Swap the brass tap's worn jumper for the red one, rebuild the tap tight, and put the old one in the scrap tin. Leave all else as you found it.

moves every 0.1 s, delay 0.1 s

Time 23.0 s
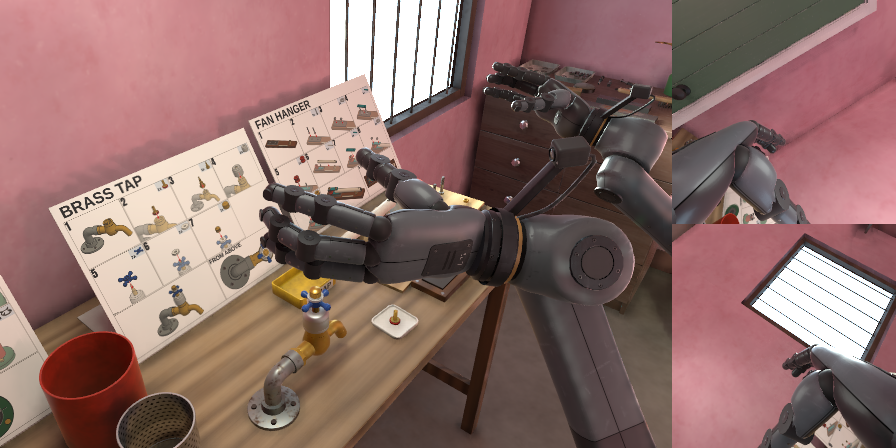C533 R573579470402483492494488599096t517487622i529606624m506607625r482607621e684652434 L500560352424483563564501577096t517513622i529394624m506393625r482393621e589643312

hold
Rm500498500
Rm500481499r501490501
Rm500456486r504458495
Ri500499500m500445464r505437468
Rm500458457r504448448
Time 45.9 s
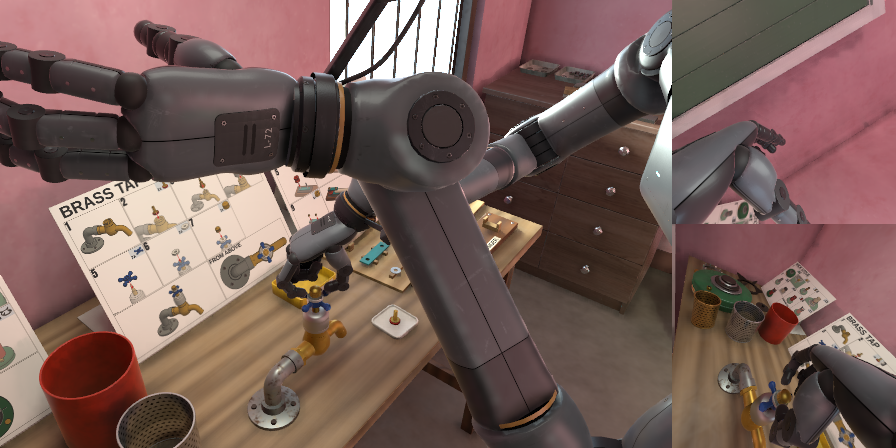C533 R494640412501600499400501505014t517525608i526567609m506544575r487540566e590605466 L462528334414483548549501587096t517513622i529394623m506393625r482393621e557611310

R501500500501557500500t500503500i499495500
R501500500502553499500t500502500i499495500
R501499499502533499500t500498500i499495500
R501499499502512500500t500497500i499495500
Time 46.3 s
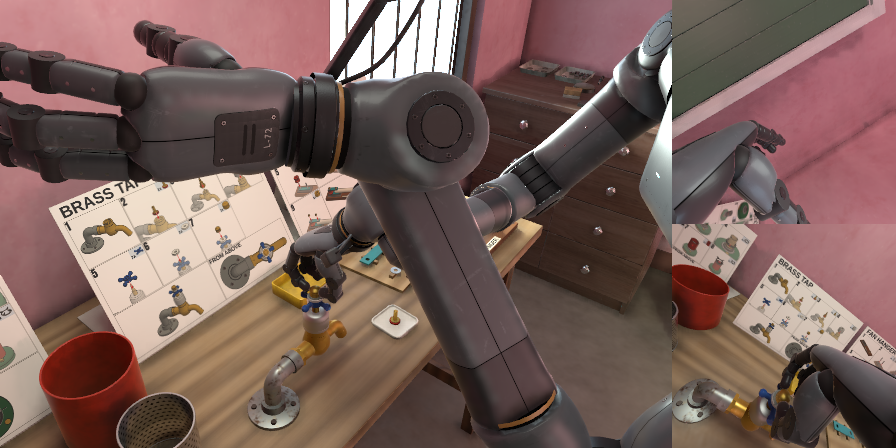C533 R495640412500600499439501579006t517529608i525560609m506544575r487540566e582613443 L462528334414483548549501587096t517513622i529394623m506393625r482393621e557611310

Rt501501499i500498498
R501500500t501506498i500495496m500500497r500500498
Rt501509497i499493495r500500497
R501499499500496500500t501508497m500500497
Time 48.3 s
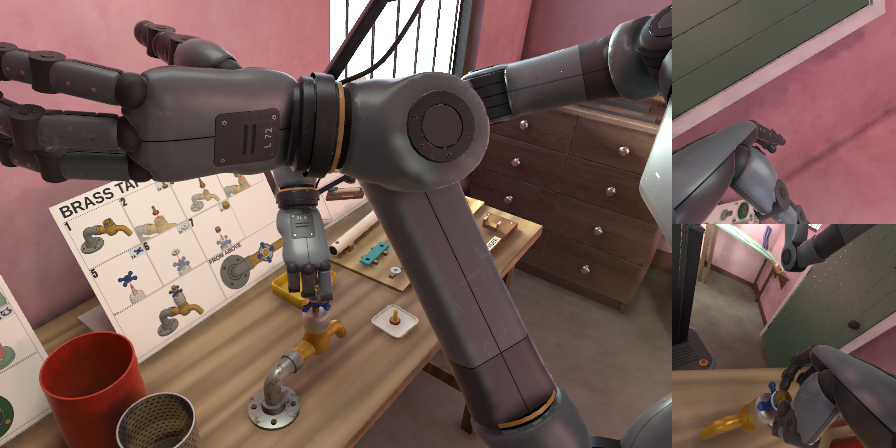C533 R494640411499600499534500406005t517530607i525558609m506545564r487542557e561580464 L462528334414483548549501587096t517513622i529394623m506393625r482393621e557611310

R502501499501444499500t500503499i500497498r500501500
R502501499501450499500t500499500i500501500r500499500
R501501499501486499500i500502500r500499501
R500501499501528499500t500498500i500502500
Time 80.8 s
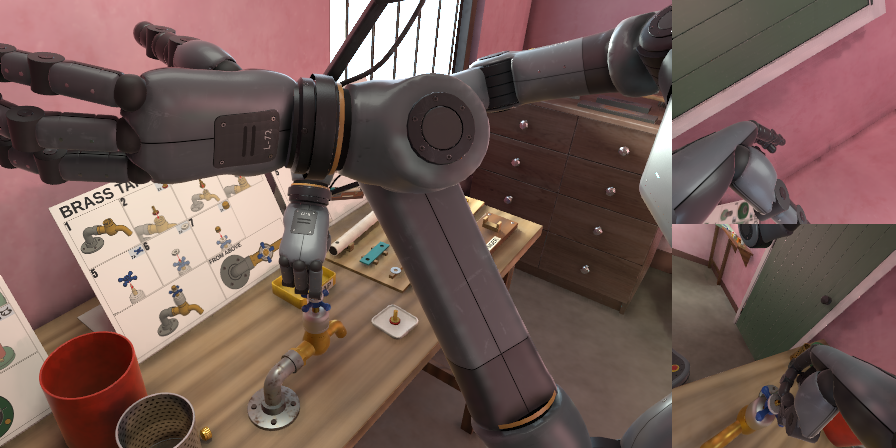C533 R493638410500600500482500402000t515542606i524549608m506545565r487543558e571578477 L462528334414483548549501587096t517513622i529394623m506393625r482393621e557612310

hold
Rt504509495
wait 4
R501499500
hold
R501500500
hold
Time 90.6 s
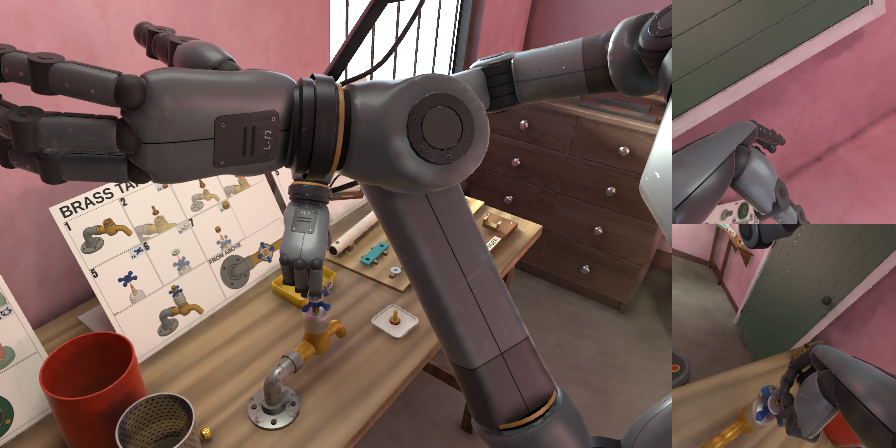C533 R493638410500600500482500402000t516542606i524549608m506544566r487542558e572578477 L462528334414483548549501587096t517513622i529394623m506393625r482393621e558612310

R500504500t502489502i501513501m500499507r500499505
R500503500t502484502i502518501m500499508r500499505
R500503500t500485502m500500506r500499505
Rt500491501r500499504
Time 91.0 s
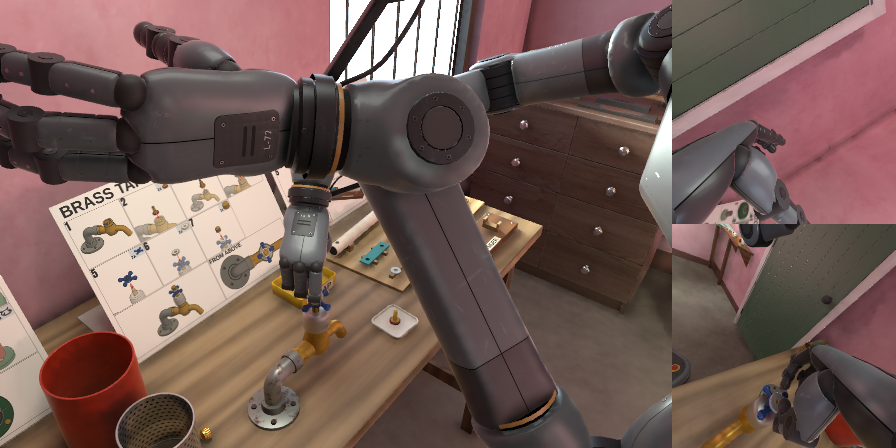C533 R493640410500600500482500402010t517528608i526565609m506543574r487541564e572579476 L462528334414483548549501587096t517513622i529394623m506393625r482393621e558612310

R501501500t500497499
hold
hold
hold
R500501502500521500500
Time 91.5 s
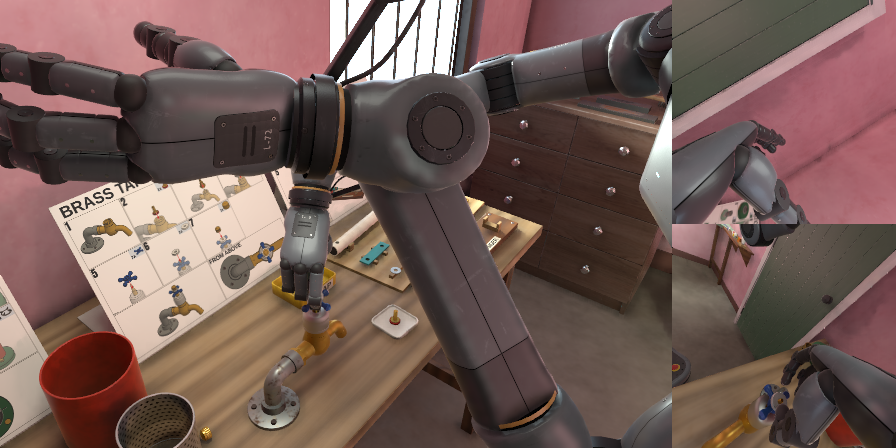C533 R493640410500600500482500402014t517525607i526567609m506544575r487540566e572579476 L462528334414483548549501587096t517513622i529394623m506393625r482393621e558612310

R500501503500541499500e527511513
R502500502499549500500e533524507
R501499501500550501500
R501499501500551501500
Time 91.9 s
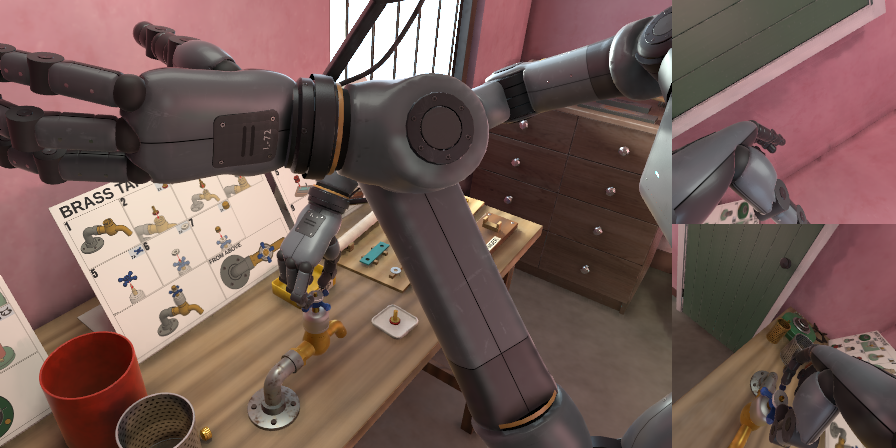C533 R494641412501600501425501434014t517525607i526567609m506544575r487540566e583587479 L463528334414483549549501587096t517513622i529394623m506393625r482393621e558611310

R500499500500552501500
R499500500500553500500
R500500500500554500500
R501500501501554501500
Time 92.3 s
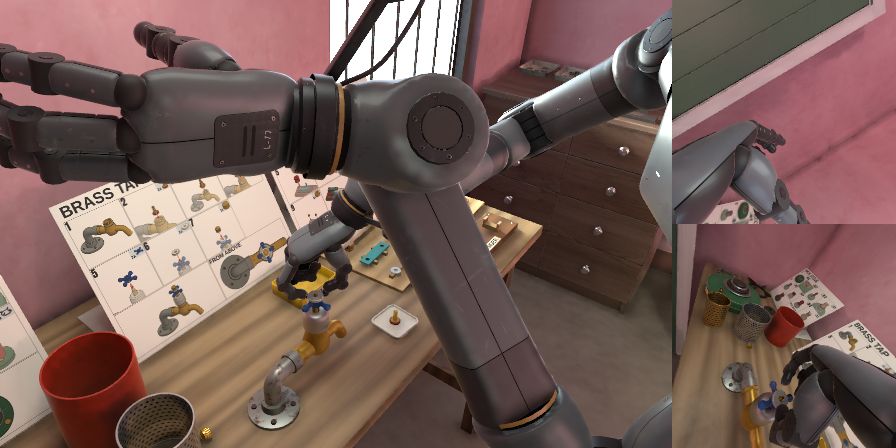C533 R494640412501600499400501505014t517525607i526567609m506544575r487540566e587601469 L462528334414483548549501587096t517513622i529394623m506393625r482393621e558611310

R501500500501554501500t500501500i500498500
R501500500501553500500t500505500i500495500
R501500499501552499500e478512452
R501500499501536499500i500495500
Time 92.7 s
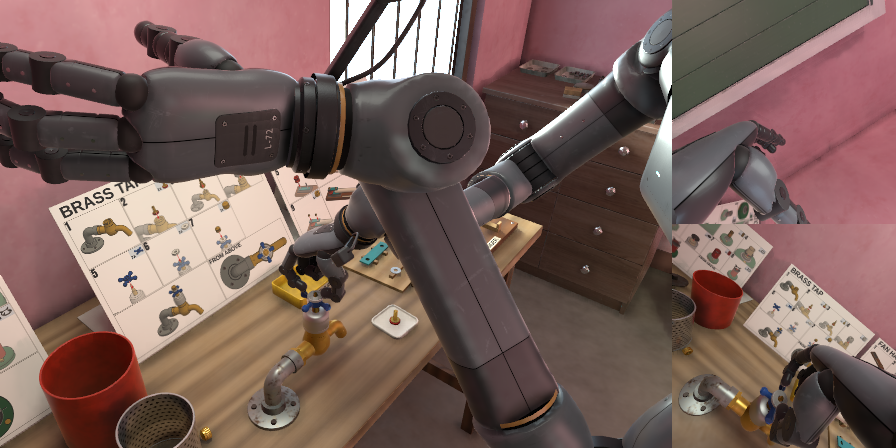C533 R494641412500600499433501574009t517528608i525564609m506544575r487540566e581610449 L462528334414483548549501587096t517513622i529394623m506393625r482393621e558612310

R501499499502514500500t500502500i500495500
R501499501501503500500i500495500
Rt500502500i500495500
Rt500502500i500495500
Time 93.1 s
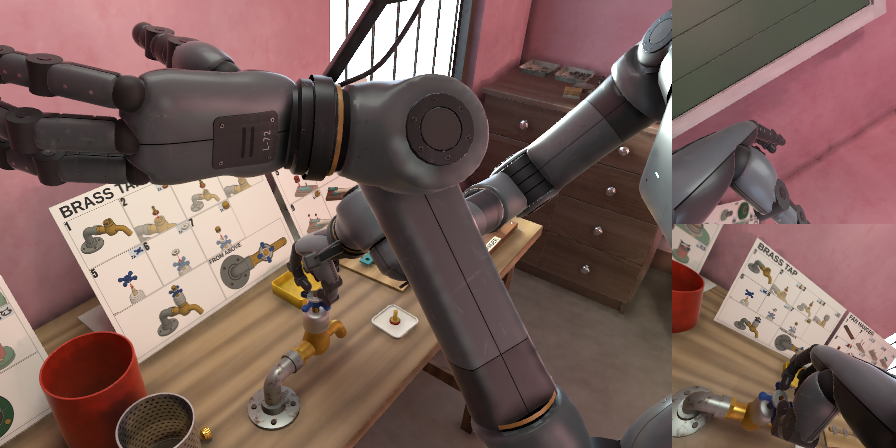C533 R495640412500600500443500582003t517531608i525558609m506544575r487540566e579610446 L462528334414483548549501587096t517513622i529394623m506393625r482393621e557612310

Rt500503500i500495500 L499500500
Rt500504500i500495500 L499500499
Rt500504500i500496500
Rt500504500i500499500
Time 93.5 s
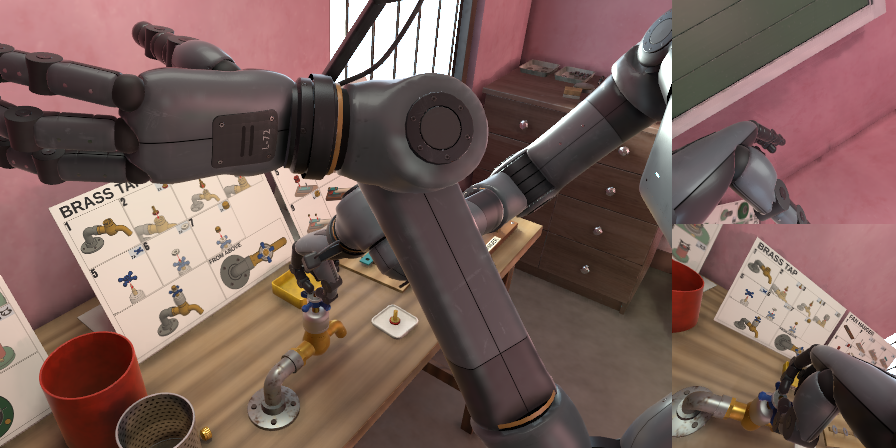C533 R494640412500600500443500582000t517535608i524553610m506544575r487540566e579610446 L462528334414483549549501587096t517513622i529394623m506393625r482393621e557612310

Rt500504500
Rt500505500
Rt500505500
Rt500501499i500497498
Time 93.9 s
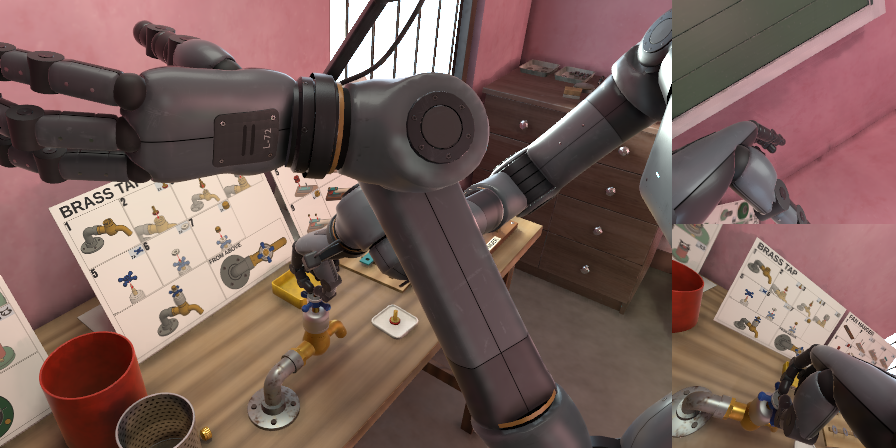C533 R495640412500600500443500582000t517539608i524553610m506544575r487540566e579610446 L462528333414483548549501587096t517513622i529394623m506393625r482393621e557612310

Rt501502498i500494497m500500499r500500499
Rt501503497m500500498r500500498
Rm500500497r500500497
hold
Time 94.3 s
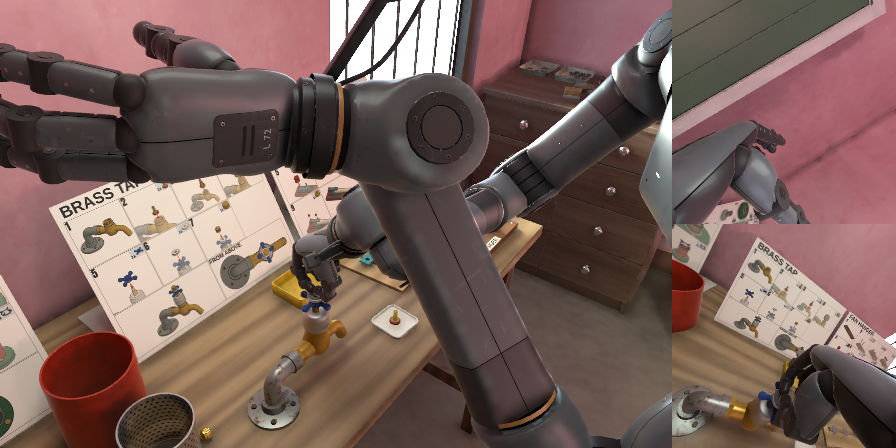C533 R495640412500600500443500582000t517539607i524550608m506544573r487540565e579610446 L462528334414483548549501587096t517513622i529394623m506393625r482393621e557612310

R499500500500492500500
R498500500500472500500t501504498i500497498m500500499
R499500501500455500500i500496498m500500498r500501499e517489544
R500499501500448501500t501505498
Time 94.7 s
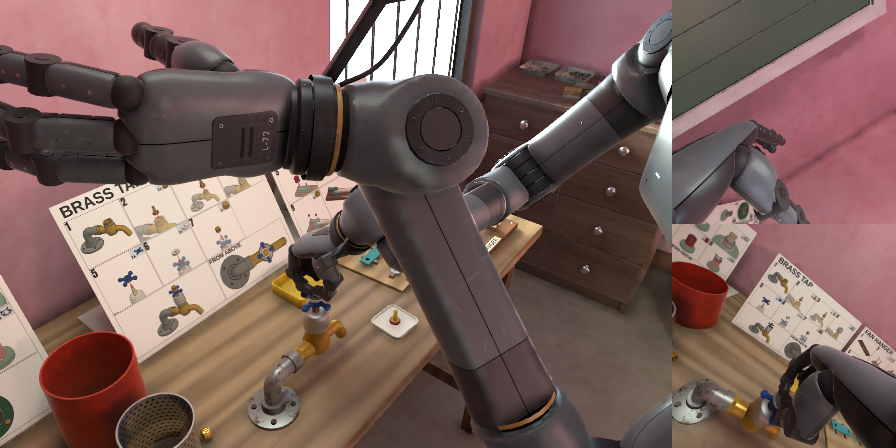C533 R494641412501600500417500556000t517539607i524550608m506544571r487540563e583608456 L462528333414483548549501587096t517513622i529394623m506393625r482393621e557612310

R500499501500447501500t501506498i500495497r500501498 L501500502
R499499499499447500500m500500499
R499499498499447500500t501506497i499494496m500500499e504469537
R499499497499447501500t502507497m500500498r500500499 L499500498
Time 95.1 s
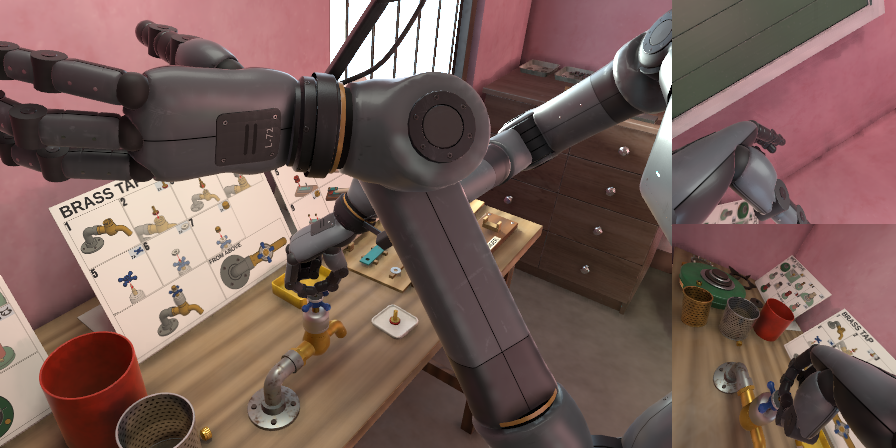C533 R494641412501600501402501481000t517540607i524549608m506544569r487541561e587598473 L462528334414483549549501587096t517513622i529394623m506393625r482393621e558612311

R499499498499447501500i500493496r500500499
R499499499499449500500t502508496i499492495r500500499
R499500499499450500500t502509496m500500499r500500499
R499499499499450500500i499491494r500500499
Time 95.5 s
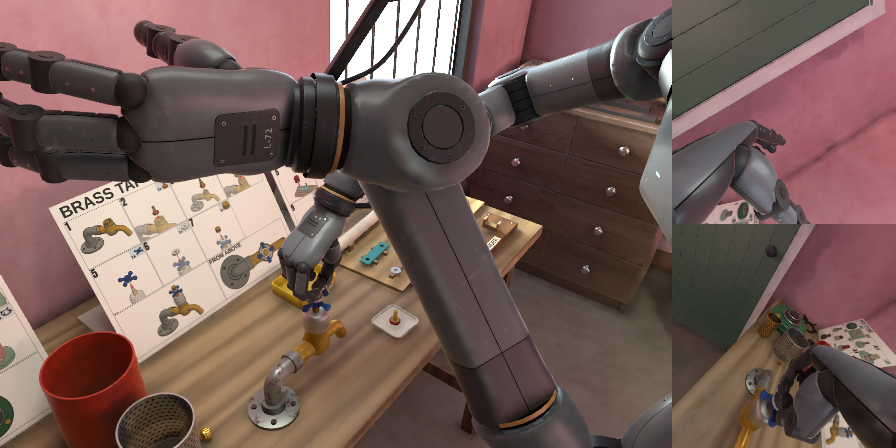C533 R493641411500600501435501424000t517540606i524549608m506544568r487541560e582586480 L462528334414483548549501587096t517513622i529394623m506393625r482393621e557612310

R500499498499454500500t502510495m500501499r500500499
R500498497499472499500i499490494m500501499r500501499
R500499498499490499500t503511494i499490493m500500498r500501499
R501499500t503512494i499490493r500501499
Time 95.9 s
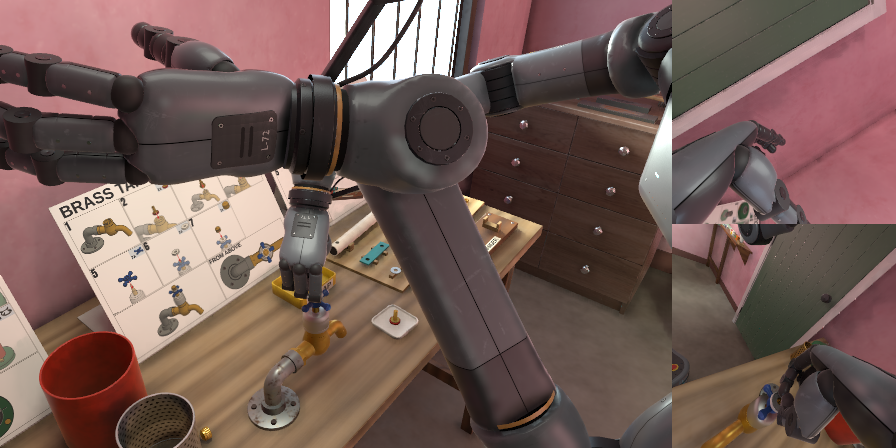C533 R493640410500600500482500402000t516541606i524548608m506545566r487542559e572580476 L462528333414483548549501587096t517513622i529394623m506393625r482393621e557612310

Rm500500499r500500499 L502499501
hold
Rt504510495i500491494
R499499500
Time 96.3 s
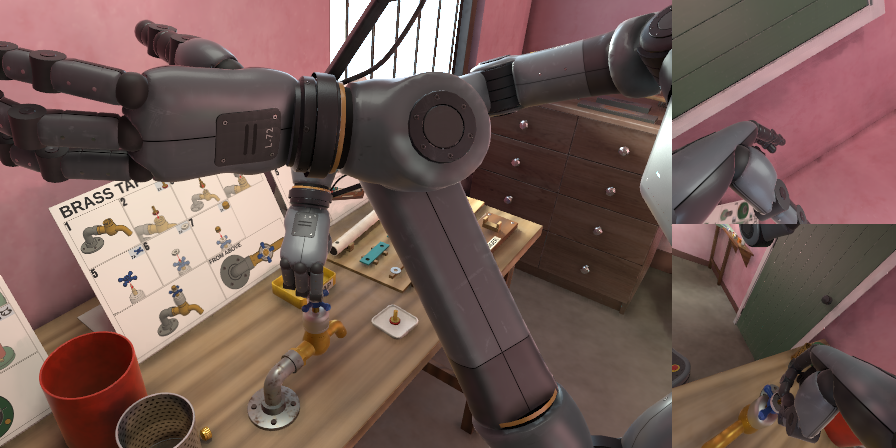C533 R493640410500600500482500402000t515542606i524548608m506545565r487542558e572580476 L462528334414483548549501587096t517513622i529394623m506393625r482393621e557612311

R500496500
R500495500
R501496500
R500497500
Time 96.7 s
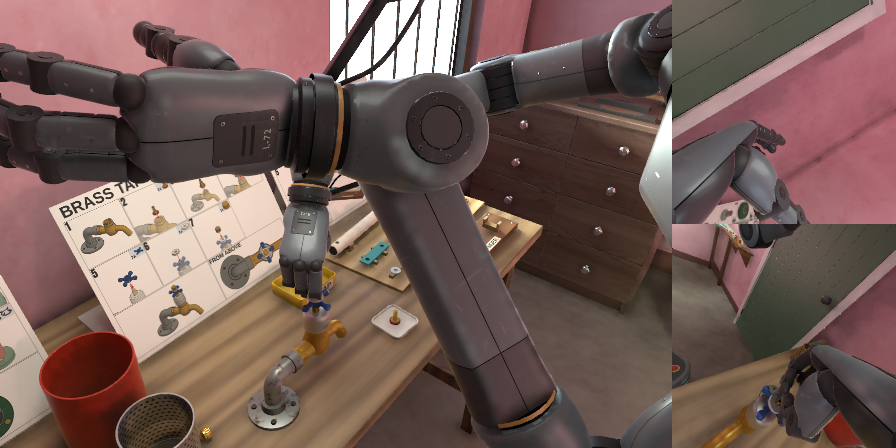C533 R493639410500600500482500402000t515542606i524548608m506545565r487542558e572579476 L462528334414483548549501587096t517513622i529394623m506393625r482393621e557612311

hold
hold
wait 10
R500501500t504508496i500493495m500500501r500500501
R500503500t503501499i500500498m500499503r500499503
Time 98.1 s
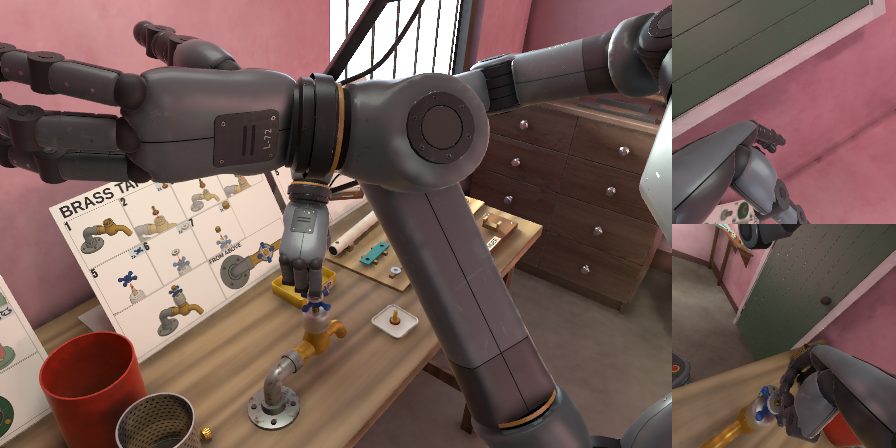C533 R493638410500600500482500402000t515542606i524549608m506545565r487542558e572579476 L462528334414483548549501587096t517513622i529394623m506393625r482393621e557612311

R501504500t502490501i501512501m500500506r500499505
R501503500t501484501i501518501m500500506r500499506
R500503500m500500506r500499505
R500503500t500491501m500500504r500499504
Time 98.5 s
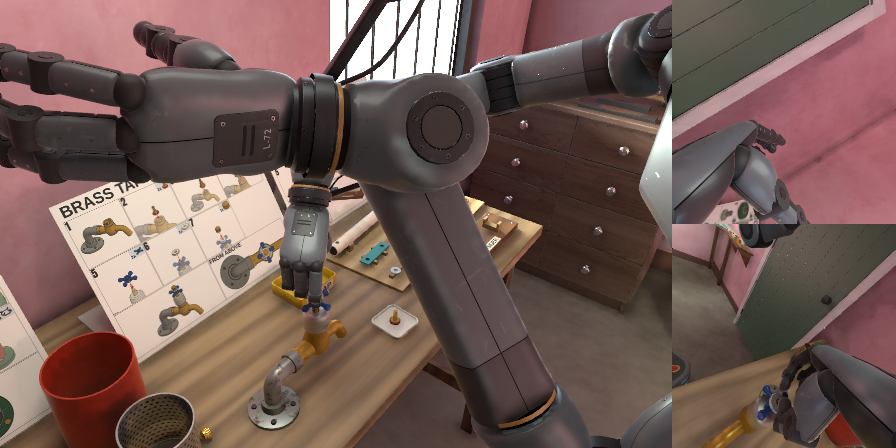C533 R493640410500600500482500402009t517528607i526565609m506544572r487541565e572580476 L462528334414483548549501587096t517513622i529394623m506393625r482393621e557612311

hold
hold
hold
R501500502501521500500
R501501503501541500500e529513513
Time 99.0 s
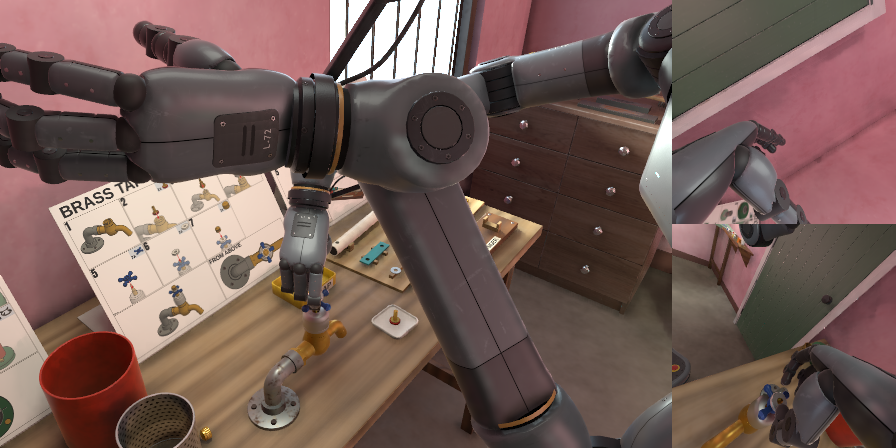C533 R493640410500600500478500402014t517525608i526567609m506544574r487540567e574580478 L462528334414483548549501587096t517513622i529394623m506393625r482393621e557612311

R502500502499549500500e534525507
R501498501499550501500
R500498500500551501500e524533489
R500499500500552501500
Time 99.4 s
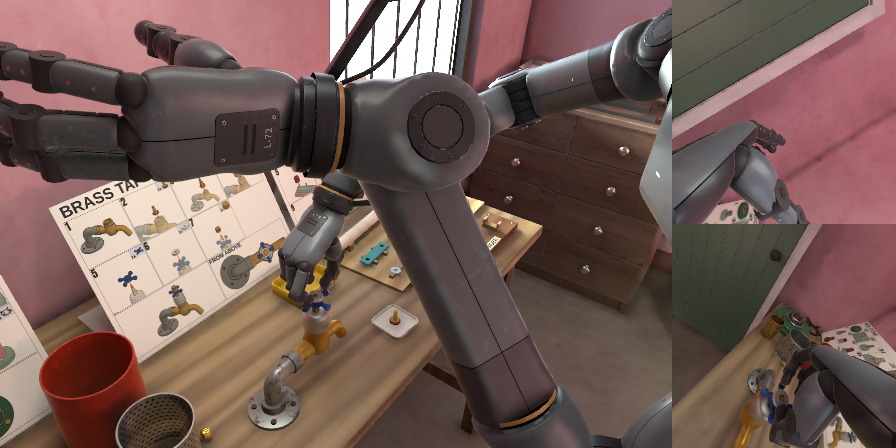C533 R494640412501600501420501441014t517525608i526567609m506544574r487540567e586592478 L463527334414483549549501587096t517513622i529394623m506393625r482393621e557611311

R500500500500554501500
R500500500500554501500
R500500501500554500500e491527461
R501499501501553500500t500502500i500498500
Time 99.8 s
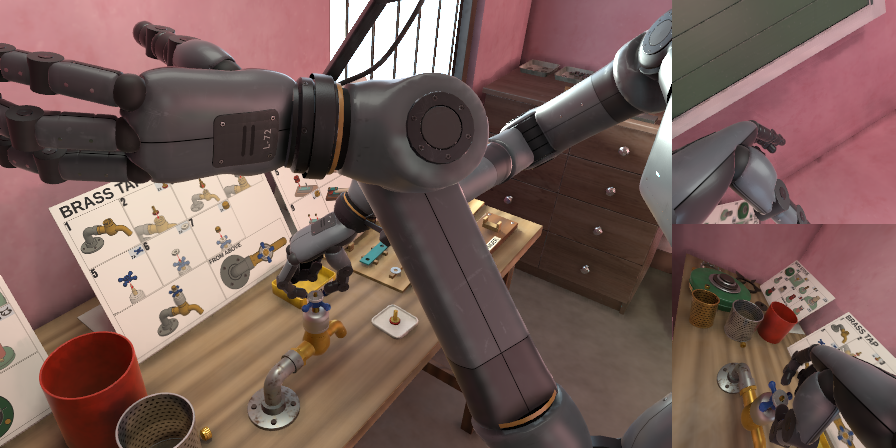C533 R494641412500600499401501515014t517525608i526567609m506544574r487540567e587606464 L462528334414483548549501587096t517513622i529394623m506393625r482393621e558611311

R501500500501553500500t500505500i500495500
R501500499501552500500
R501499499501535500500i500495500e483504466
R501499499501515500500i500495500
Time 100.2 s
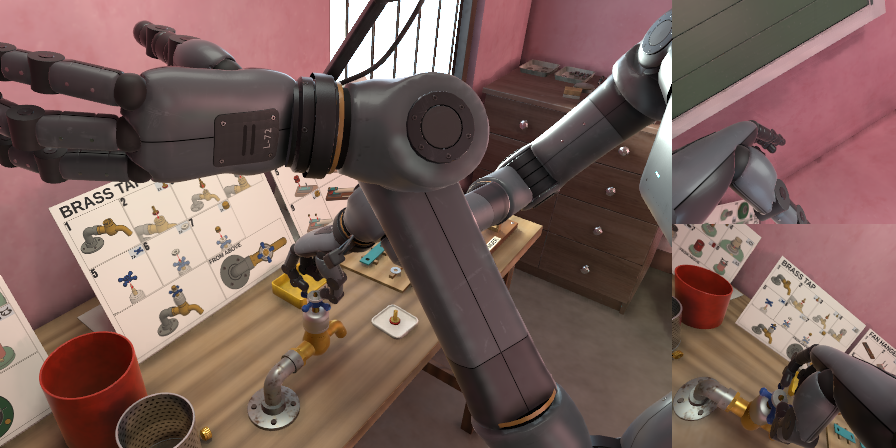C533 R494640412500600499438501578008t517529608i525563609m506544574r487540567e581611446 L462528334414483548549501587096t517513622i529394623m506393625r482393621e557611311

Rt500501500i500495500
Rt500502500i500495500
Rt500503500i500495500
Rt500504500i500495500
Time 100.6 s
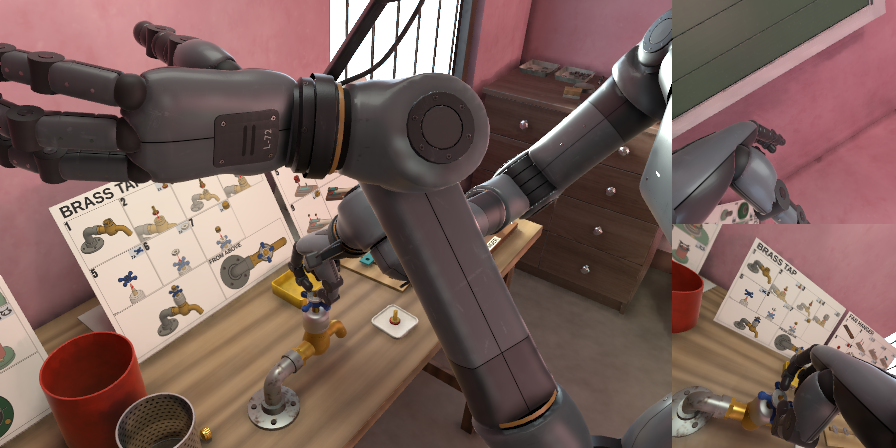C533 R495640412500600500443500582003t517531608i525557609m506544574r487540567e580611445 L462528334414483548549501587096t517513622i529394623m506393625r482393621e558611311

Rt500504500i500495500
Rt500504500i500496500
R500500500t500501499i501505499
Rt500494500i501512499
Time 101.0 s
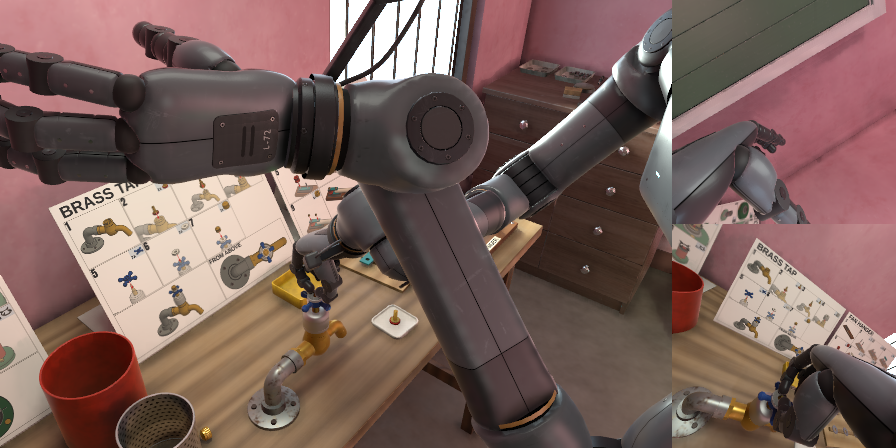C533 R495640412500600500443500582000t517535608i524553610m506544574r487540567e580611445 L462528334414483548549501587096t517513622i529394623m506393625r482393621e558611311

Rt500489500i502517499
Ri501511500
Ri501504500
hold
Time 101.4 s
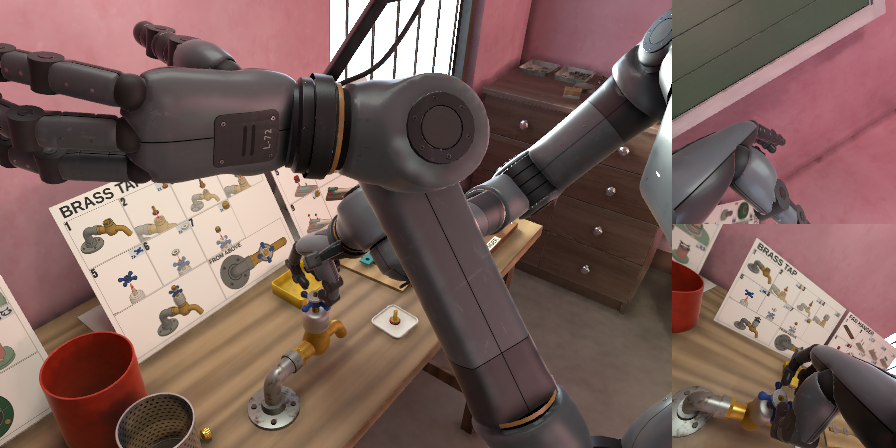C533 R495640412500600500443500582013t517526608i526568608m506544574r487540567e580611445 L462528334414483548549501587096t517513622i529394623m506393625r482393621e558611311

R500499500
R498494499
R494488496499500501500
R483488487498500502500
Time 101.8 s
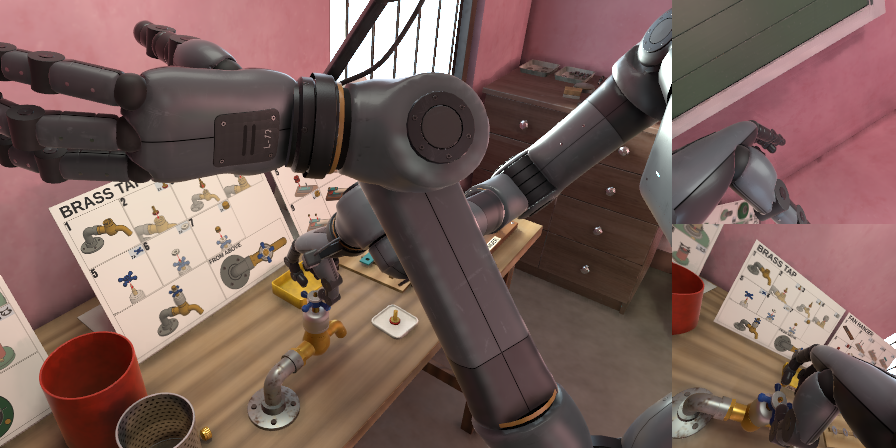C533 R494639412499600500443500582014t517525608i526568608m506544574r487540567e580611445 L462528334414483548549501587096t517513622i529394623m506393625r482393621e558611311

R472492477496500503500t500499500i500501501
R465496471495501505500
R463501470494501506500t500498499i500501500e476486482
R463504470493500507500i500501500e473480490
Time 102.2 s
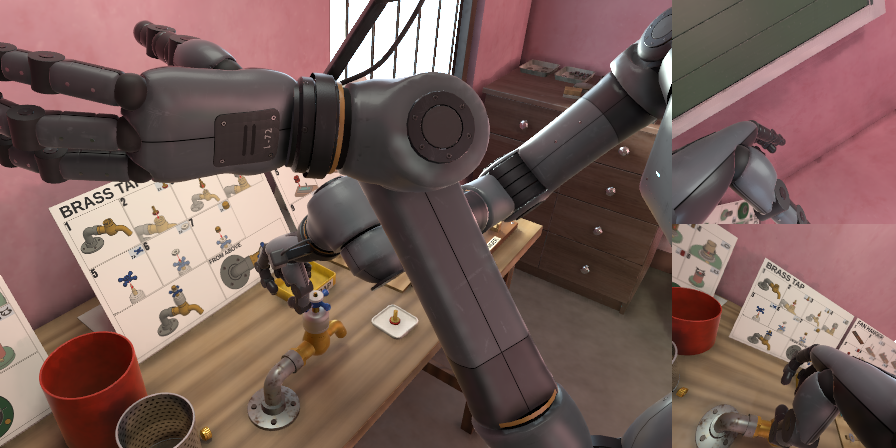C533 R482636401494600494443502582015t517525608i526568609m506544574r487540567e572607437 L462528334414483548549501587096t517513622i529394623m506393625r482393621e558611311

R463505472493500507500t500499500e475479488
R464507473494500507500i500501500e480483480
R464509472494500507500e483484474
R467512473494501506500e485485472
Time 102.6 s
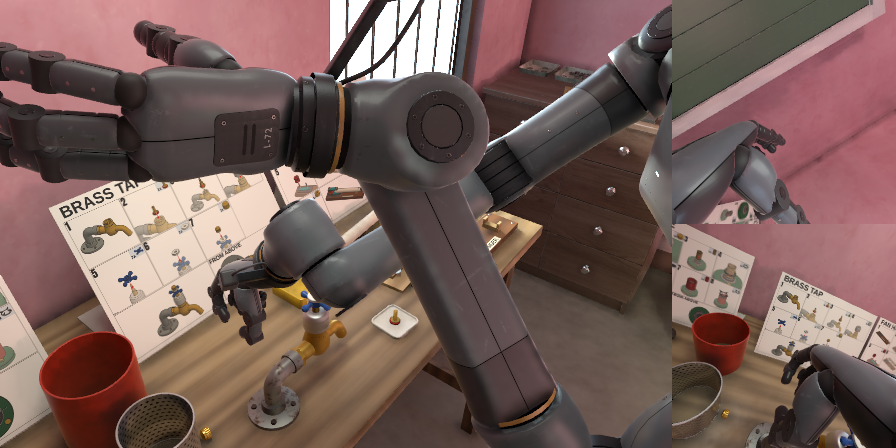C533 R466639389485598485443504582017t517523608i526569609m506544574r487540567e561599430 L462528334414483548549501587096t517513622i529394623m506393625r482393621e557611311

R471514475495500505500e488484471
R480514483496500504500e492488479
R490511492e496493490
R497507499499500502500e499499498
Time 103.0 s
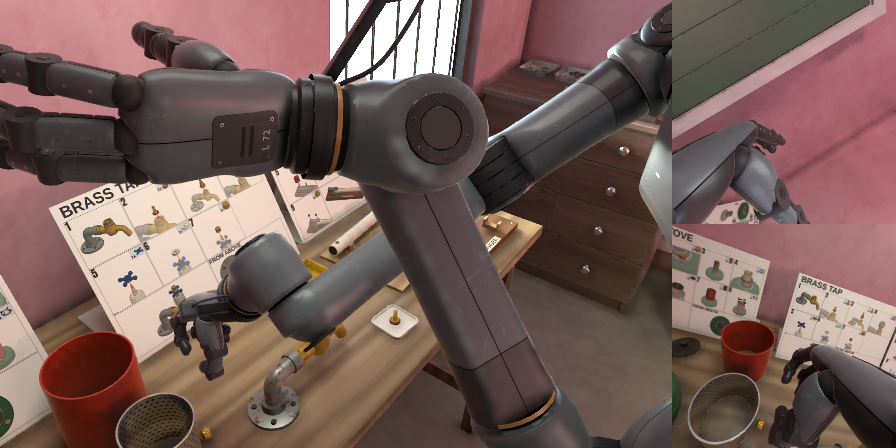C533 R455644379480596479444506582017t517523608i526570609m506544574r487540567e556592418 L462528333414483548549501587096t517513622i529394623m506393625r482393621e557611311

R499502500499500501500e500500501
hold
R500500500
hold
